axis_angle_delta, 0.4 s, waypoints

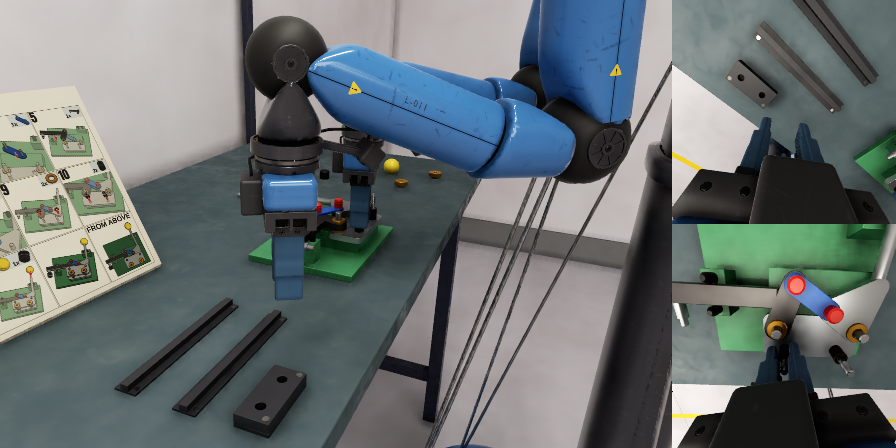R 333 43 67, 0 0 -100, 27 -96 0, 14. L 287 361 115, 0 0 -100, 57 -82 0, 32. Base. Camera 36 794 379, 38 -85 -37, -91 -42 3

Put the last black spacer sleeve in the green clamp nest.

right position: 0.0 0.1 -0.2; rotation: 0.00 -1.00 -0.07 0.1; gripper: 1.0
left position: 0.0 0.0 0.0; rotation: -0.44 -0.89 0.08 0.1
base: 0.0 0.0 0.0
